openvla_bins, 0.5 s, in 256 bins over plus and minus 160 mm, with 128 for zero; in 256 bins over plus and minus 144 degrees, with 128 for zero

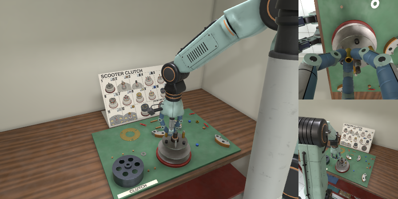R 83 125 776, -2 88 48, 7 -48 87, 7, tips 0 -12 146, 11 6 146, -9 5 147. Base. Camera 654, 1 -88 -48

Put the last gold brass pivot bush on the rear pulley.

146 135 129 128 128 128 0 128 128 128 129 128 128 128 128 128 128 128 128
